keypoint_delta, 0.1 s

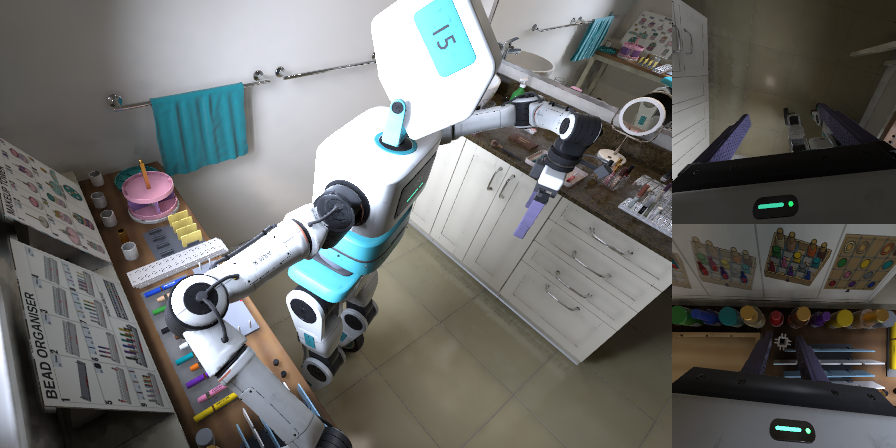R -23 884 132, -30 94 -17, -49 0 87, 43. L 560 608 726, 0 100 0, -54 0 -84, 128. Base. Camera 961, 7 68 73, 99 -10 0

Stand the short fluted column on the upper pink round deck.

R501503500500500500499500500 B500500500
